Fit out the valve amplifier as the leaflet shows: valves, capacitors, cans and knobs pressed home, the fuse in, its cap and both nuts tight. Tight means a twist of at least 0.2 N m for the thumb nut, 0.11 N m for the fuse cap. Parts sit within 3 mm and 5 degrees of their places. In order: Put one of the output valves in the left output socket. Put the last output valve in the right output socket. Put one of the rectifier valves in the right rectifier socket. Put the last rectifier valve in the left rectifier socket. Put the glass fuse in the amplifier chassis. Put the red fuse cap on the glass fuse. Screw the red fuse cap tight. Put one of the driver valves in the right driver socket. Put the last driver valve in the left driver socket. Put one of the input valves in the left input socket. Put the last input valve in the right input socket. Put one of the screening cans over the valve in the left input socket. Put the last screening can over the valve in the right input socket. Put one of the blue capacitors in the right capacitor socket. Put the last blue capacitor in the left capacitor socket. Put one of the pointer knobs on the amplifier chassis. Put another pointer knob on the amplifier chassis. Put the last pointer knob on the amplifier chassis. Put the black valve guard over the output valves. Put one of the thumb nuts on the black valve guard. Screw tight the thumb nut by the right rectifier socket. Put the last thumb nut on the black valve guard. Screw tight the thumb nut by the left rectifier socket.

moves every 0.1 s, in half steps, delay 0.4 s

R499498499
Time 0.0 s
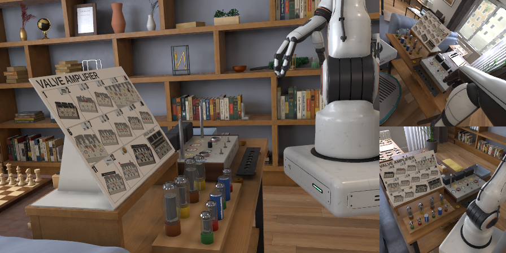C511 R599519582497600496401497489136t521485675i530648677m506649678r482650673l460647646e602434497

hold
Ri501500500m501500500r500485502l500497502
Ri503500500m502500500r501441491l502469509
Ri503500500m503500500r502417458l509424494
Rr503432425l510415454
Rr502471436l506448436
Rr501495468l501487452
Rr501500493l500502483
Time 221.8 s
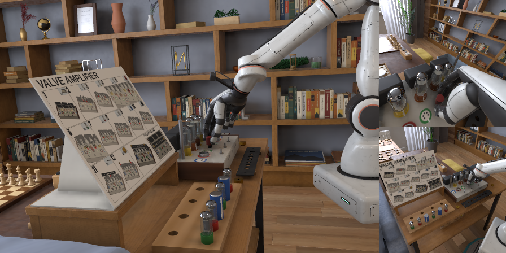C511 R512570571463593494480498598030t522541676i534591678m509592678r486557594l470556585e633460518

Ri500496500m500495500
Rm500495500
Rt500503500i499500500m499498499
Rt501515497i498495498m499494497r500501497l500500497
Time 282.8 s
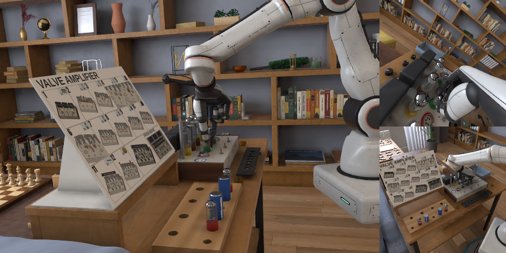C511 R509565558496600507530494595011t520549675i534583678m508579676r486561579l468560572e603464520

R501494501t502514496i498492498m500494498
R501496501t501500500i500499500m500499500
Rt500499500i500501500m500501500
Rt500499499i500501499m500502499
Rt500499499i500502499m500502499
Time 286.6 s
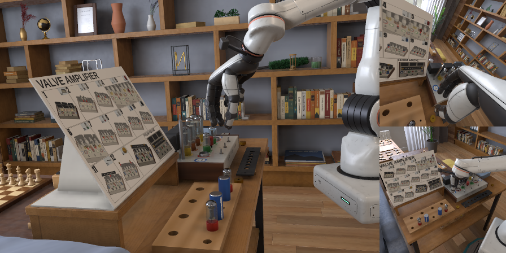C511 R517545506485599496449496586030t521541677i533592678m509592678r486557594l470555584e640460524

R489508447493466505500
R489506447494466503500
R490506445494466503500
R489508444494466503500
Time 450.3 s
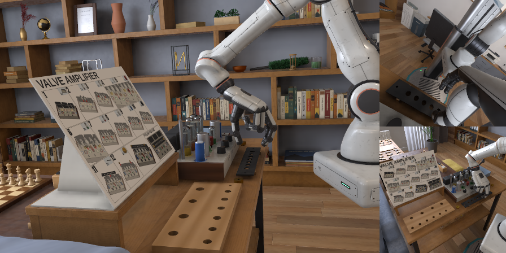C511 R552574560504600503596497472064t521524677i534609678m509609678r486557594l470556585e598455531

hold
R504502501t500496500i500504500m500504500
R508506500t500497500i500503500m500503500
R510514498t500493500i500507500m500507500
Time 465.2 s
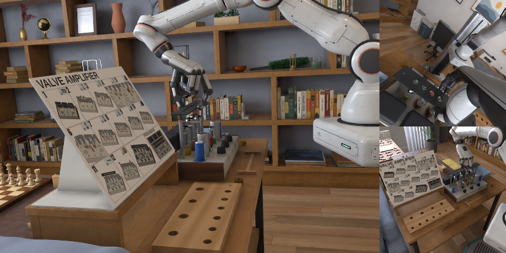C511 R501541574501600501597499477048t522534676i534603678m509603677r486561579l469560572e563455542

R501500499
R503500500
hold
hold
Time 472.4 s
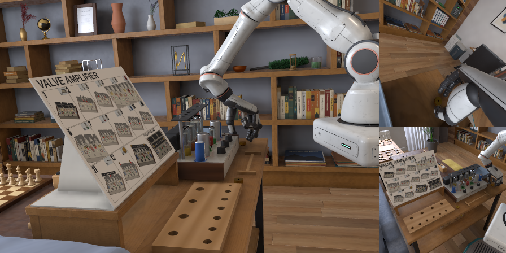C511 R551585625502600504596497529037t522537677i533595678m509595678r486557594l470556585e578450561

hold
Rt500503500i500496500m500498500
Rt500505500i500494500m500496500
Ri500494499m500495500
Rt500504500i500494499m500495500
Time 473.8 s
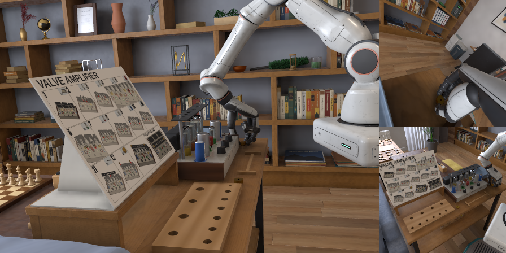C511 R551589625502600504596497529021t521543677i534585678m509585678r486557594l470556585e577452562

Rt502520493i498489496m499491496r500500496l501501496
Rt502520494r500500496
Rr500501496l500501497
R500494500r500501496l500501497
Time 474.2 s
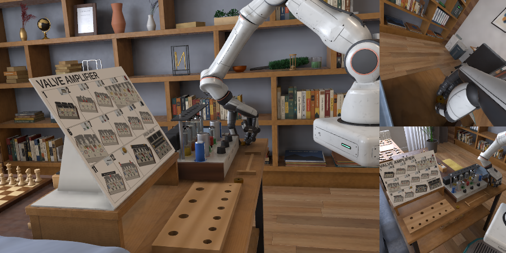C511 R551589625502600504596497529017t521546676i534585678m509584677r486557590l470556581e577452562

R500490500
R501486499r499501496l500501497
R503480497500498500500
R501468499500494500500
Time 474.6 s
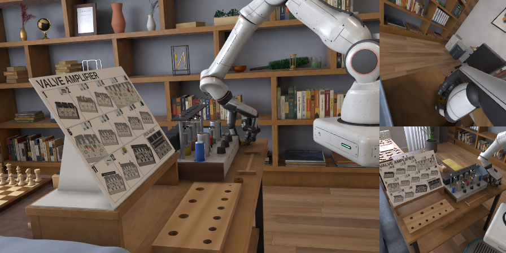C511 R551589625502600504596497529016t521547676i534584678m509584677r486557585l470557577e577452562

R500452497500490500500r500502499l500501499
R500430497500482500500t503521493i497488496m500490496
R499416499500474500500t503524492i497487495m500489495r500502499
R496426499500468500500t503527491i497485495m499488495r499502499
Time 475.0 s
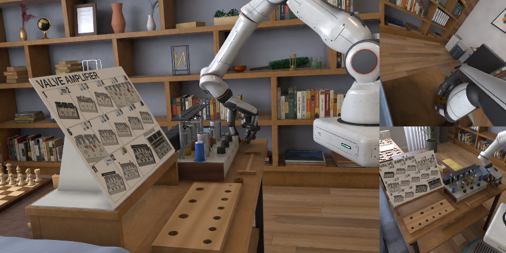C511 R551586625502600504595497530016t521547676i534584678m509584677r486558581l470559573e578450561

R494444497500464497500t503528490m499487494
R496458496500464497500
R493464496500464500500
R490468496501464501500
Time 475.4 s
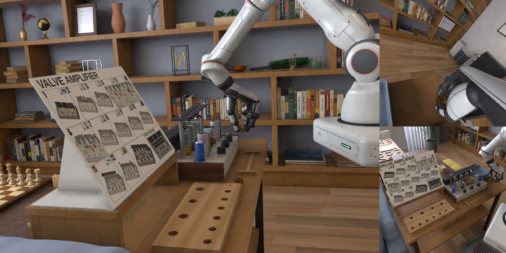C511 R550572625501600505590497543016t521546676i534585678m509584677r486560580l469560572e584441555

R490470496501464501500
R490474496500464500500
R491476498500464500500
R491476498501464501500
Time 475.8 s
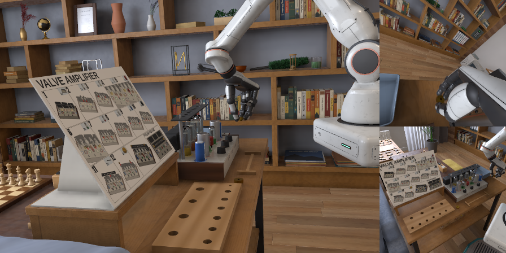C511 R548562625500600504575497566016t521547676i534585678m509584677r485561579l469560572e592434548

R493476496501464501500
R491476495500466500500
R490476496500464500500
R491478498501464501500i497484494
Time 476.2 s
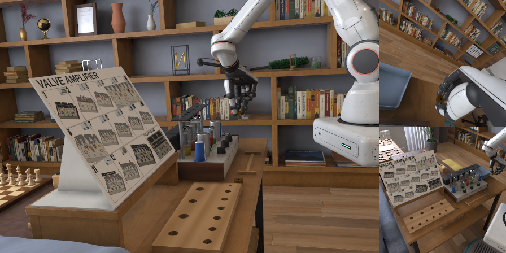C511 R545557625499600504556497583016t521547676i534585678m509584677r485561579l469560572e598430542

R491478498501464501500
R490476496499464501500
R490476496499464501500
R490476496501464501500
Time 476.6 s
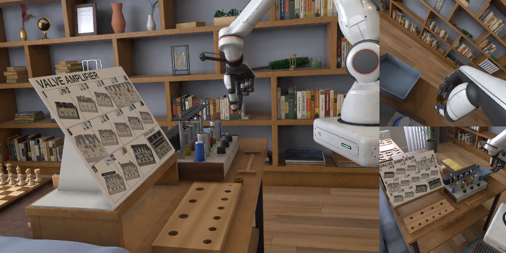C511 R542552624498600504527497596016t521547676i534585678m509584677r485561579l469560572e605426538

R490476496501464501500
R491476498499464501500
R491478498499464501500
R491480495499464501500
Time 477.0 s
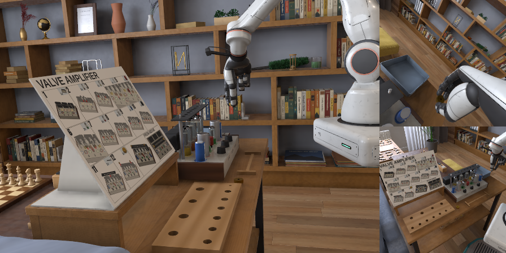C511 R539547623497600503499497600016t521547676i534584678m509584677r485561579l469560572e611424534

R490482493499464501500
R490484496500466503500
R489484498500468503500
R490484496499470501500
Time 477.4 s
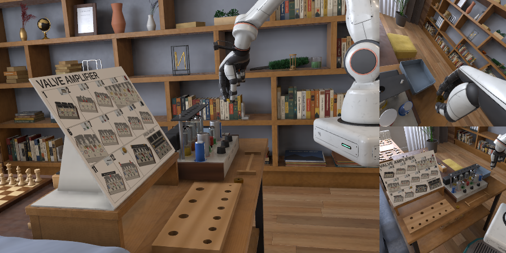C511 R536543622497600502475497597016t521547676i534584678m509584677r485561579l469560572e616422531

R490486496499472501500
R490488493499472501500
R490488493499470501500
R487488494499470501500
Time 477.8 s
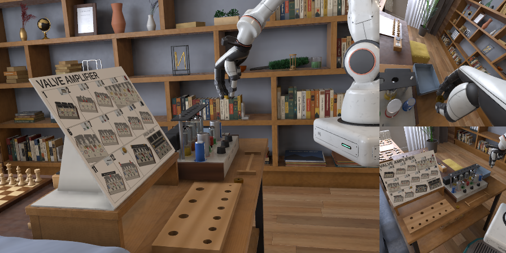C511 R533539620496600501447497585016t521547676i534584678m509584677r485561579l469560572e619422530

R487490494499468501500
R485490492499466501500
R484488494497464503500
R485490492496464502500
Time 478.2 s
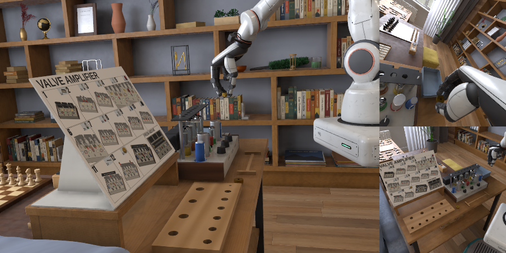C511 R531536619496600501429497570016t521547676i534584678m509583677r485561579l469560572e620422530

R484490491497464500500
R484492491499464501500
R484494491497462503500
R484494491496462502500
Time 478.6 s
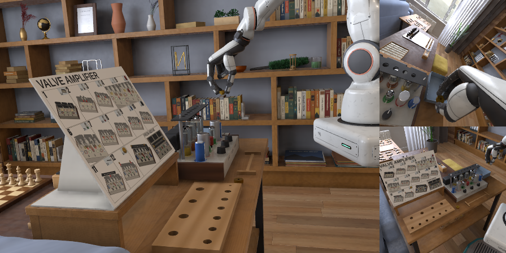C511 R528534617496600500413497549016t521547676i534584678m509583677r485561579l469560572e618422533

R481494491497464500500
R481496491497464500500i497483494m500488495
R483496489497464500500
R483498489497464500500
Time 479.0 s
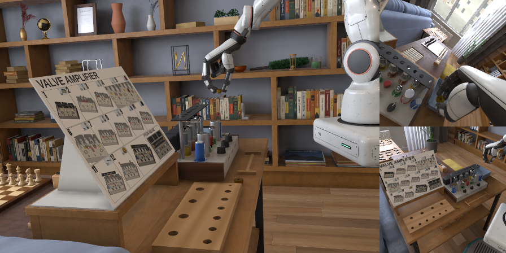C511 R525532615496600499403497522016t521547676i534584678m509583677r485561579l469560572e616424538

R483498489499464501500
R483498489499464501500
R483498489497464500500
R481500488497464500500
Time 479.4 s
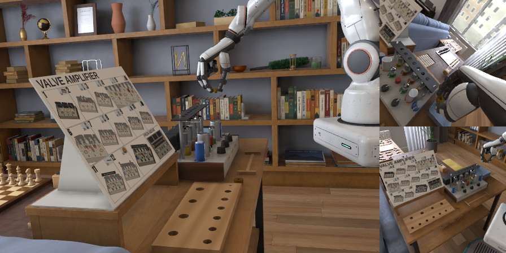C511 R521531612498600497400497494016t521547676i535584678m509584677r485561579l469560572e611426544

R481500488497464500500
R483498489499464499500t505527491
R484498491499464499500
R483500489499464499500
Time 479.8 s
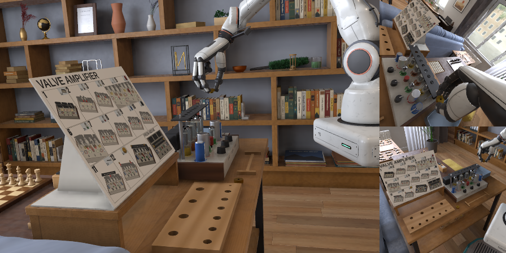C511 R518531610498600497406497466016t521547676i535584678m509584677r485561579l469560572e606430551

R481500488499464499500
R481500488499464501500
R484500491499466501500
R484502491499464499500
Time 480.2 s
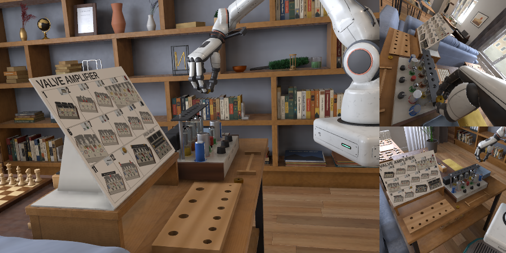C511 R514531608499600496419497441016t522547676i535584678m509583677r485561579l469560572e599435557

R487508491500468497500
R490516493499472499500
R497518494499478499500
R500518497500484500500
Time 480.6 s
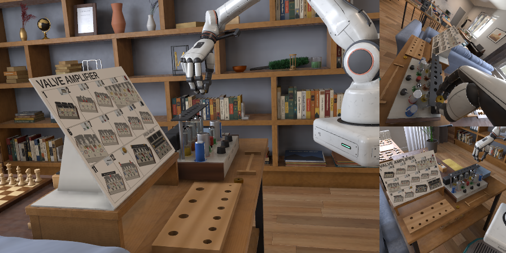C511 R511532606500600496439497421016t522547676i535584678m509583677r485561579l469560572e592441562

R501512499500492500500
hold
R503498497t503523493i496485495m499491496
Rt503519494i496487495m499493497
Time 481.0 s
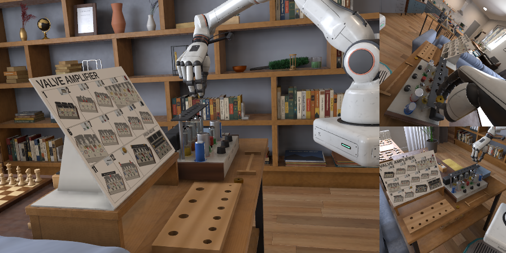C511 R509535605502600495458497409016t522547676i535584678m509583677r485561579l469560572e586447566

hold
hold
R503500500
R503502500
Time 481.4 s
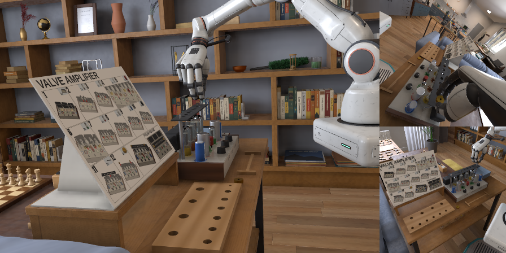C511 R509537605502600495461497408016t522546676i534584678m509583677r485561579l469560572e585449567

R503504500t502521494m500492497
R501504499i498486495
R501502499t502522493
R501502499
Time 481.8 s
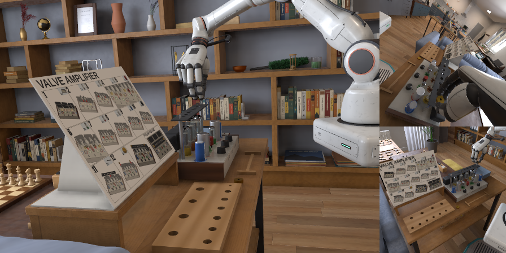C511 R509537605502600495461497408016t522546676i533584678m509583677r485561579l469560572e585449567

Rt503523493m499492496
R501500499
R501500499
R503502497
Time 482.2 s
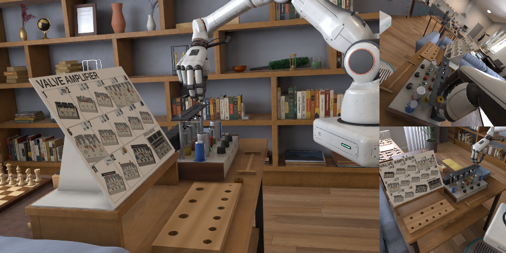C511 R509538605502600495461497408016t522546677i534584678m509583677r485561579l469560572e585449567

hold
hold
hold
R501498499
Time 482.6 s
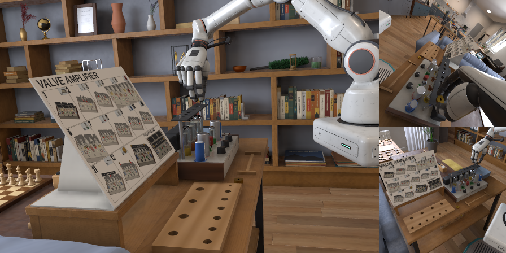C511 R509539605502600495461497408016t522546676i534584678m508583677r485561579l469560572e584450567

R501500499
R503502500
hold
hold
hold
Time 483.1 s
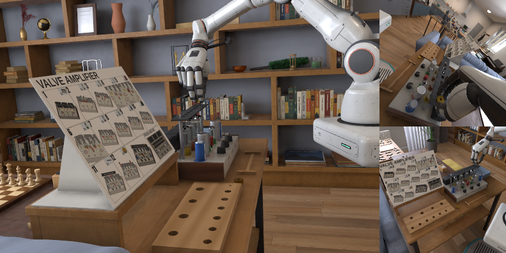C511 R509539605502600495461497408016t522546676i534584678m508583677r485561579l469560572e584450567

R503498497500512500500
R503498497500528500500
R503498497501544501500t502524492i497485494m500491496
R503496497501556501500t503527491i497483494m500490496
R504496498501562501500t503528490m500489495
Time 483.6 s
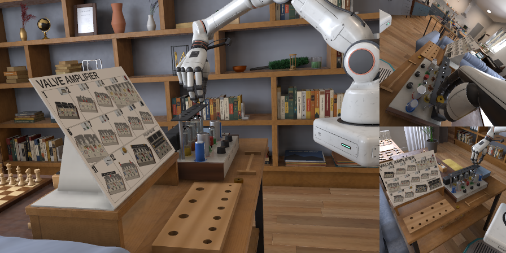C511 R509540605502600495461497408016t522546676i534584678m508583677r485561579l469560572e584450567

R503496497501564501500
R503496497503564503500
R503496497503562503500
R504496496503562503500
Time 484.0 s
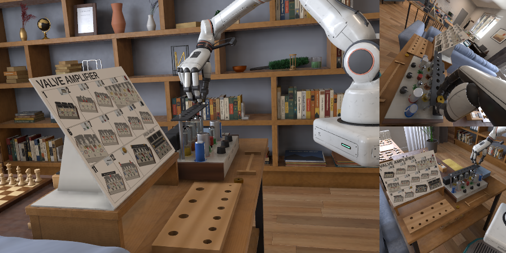C511 R508540605502600495435497424016t521546676i534584678m509583677r485561579l469560572e590443563

R503496497503562503500
R503496497501558501500
R503496497501554501500
R503498497501550501500
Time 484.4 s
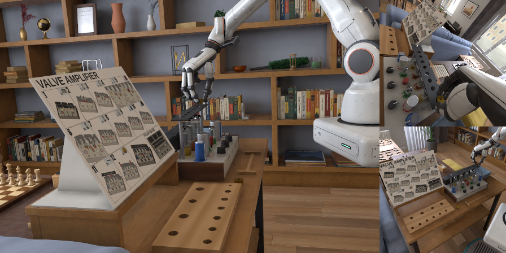C511 R507540605499600495407498464016t521547676i534584678m509583677r485561579l469560572e599434554

R501498496503546500500
R501498496503538500500
R501498496503534500500
R503498497503530500500
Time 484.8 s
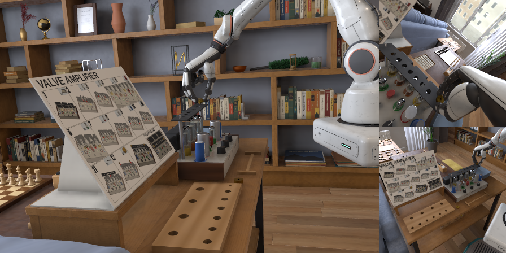C511 R506540606497600495400497508016t521547676i534584678m509583677r485561579l469560572e605428545

R501498496503526500500i496482493
R501498499501524499500
R501498499501522499500
R500498497500520500500
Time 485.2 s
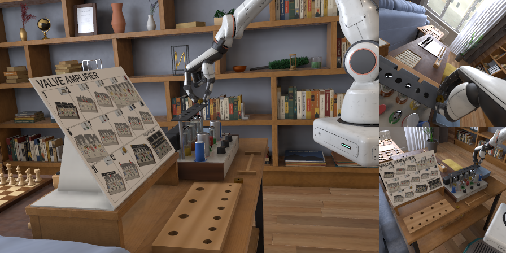C511 R506540607496600497408497538016t521547676i534584678m509583677r485561579l469560572e608426539

R503498497501518501500
R503498497501520499500
R500498497501520499500
R501498499501520499500
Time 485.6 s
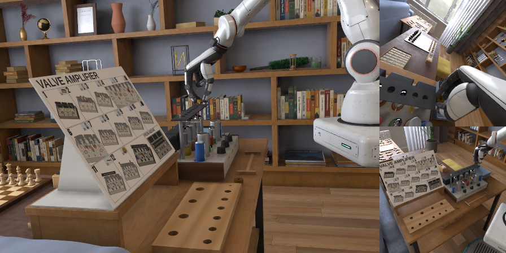C511 R506540607495600498417497555016t521547676i534584678m509583677r485561579l469560572e608425537

R503498497501522499500
R501498499500524500500
R501498499500528500500
R501498499501534499500
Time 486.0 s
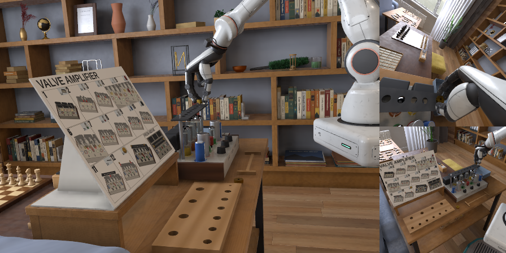C511 R505540607495600499426497567016t521547676i534584678m509583677r485561579l469560572e608425535

R501498499501540499500
R501498499501548499500
R501498499500558497500
R501498499500562497500
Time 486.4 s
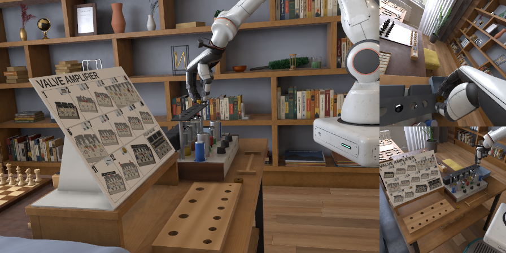C511 R505540608495600500440497580016t521547676i534584678m509583677r485561579l469560572e607425534

R500500497501562499500
R500500497501560499500
R500500497500560497500
R501500499498562496500
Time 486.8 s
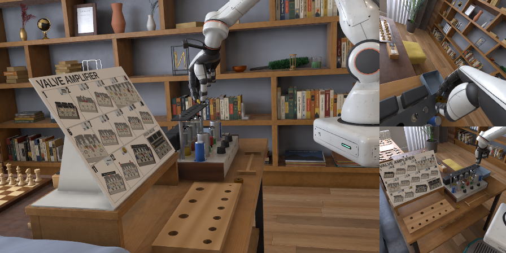C511 R506540609495600502473497596016t521547676i534584678m509583677r485561579l469560572e602426534

R501500499499564499500
R501502499499562499500
R501502499497560497500
R501502499497562497500
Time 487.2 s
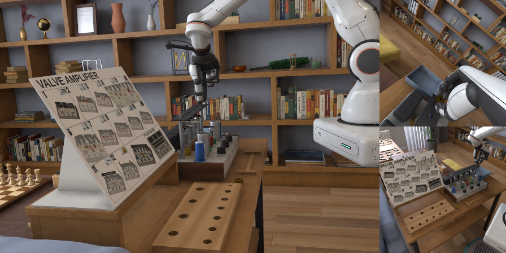C511 R507540610496600504520496598016t521547676i534584678m509583677r485561579l469560572e592430536

R501500499499562499500
R501500499499562499500
R501502499497562500500t505527491
R501502499497562500500
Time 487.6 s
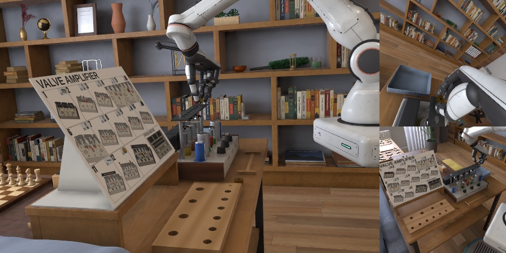C511 R508540610498600505559497581016t521547676i534584678m509583677r485561579l469560572e580438540

R501500499497560500500
R503500500497548500500
R501500499497534500500
R501500499497518500500
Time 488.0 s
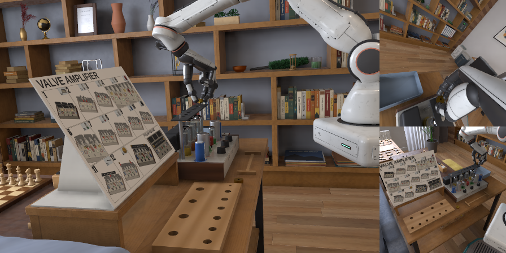C511 R509540610501600506592497539016t521547676i534584678m509583677r485561579l469560572e570449547

hold
R501500499
hold
Rt503519494i497487495m500493497
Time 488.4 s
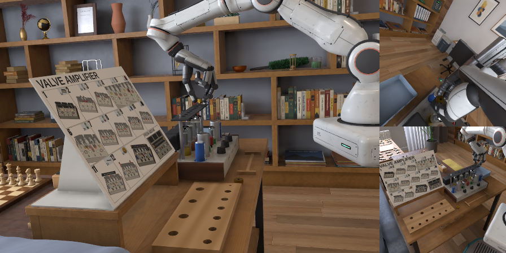C511 R510540610503600505600497503016t522547676i534584678m509583677r485561579l469560572e565458553

Rt501506498i499496498m500498499
Rt500499500i500501500m500501500
Rt500499500i500501500m500501500
Rt500499500i500502500m500502500
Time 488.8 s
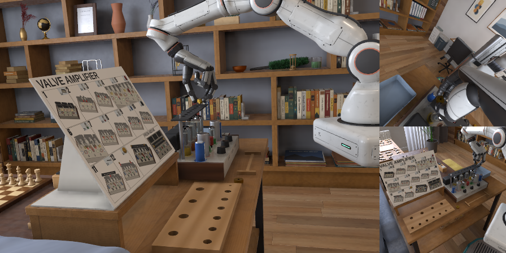C511 R510540609503600504600497501016t522546676i534584678m509583677r485561579l469560572e565459554

Rt500499500i500502500m500502500
Rt501495500i500506500m500506500r500499502l500499502
Rt500493500i500508500m500510500l500500504
Rt500495500m500507500r500497508l500498504
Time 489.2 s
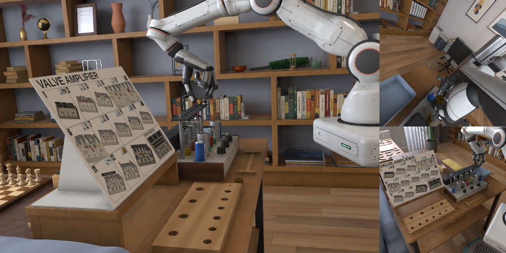C511 R510540610503600503600497501019t521544677i534585678m509585677r485561579l469560572e565459554

Rr500498505l501497507
Rr501496506l501498505
Rr500498505l500500504
Rl501500502
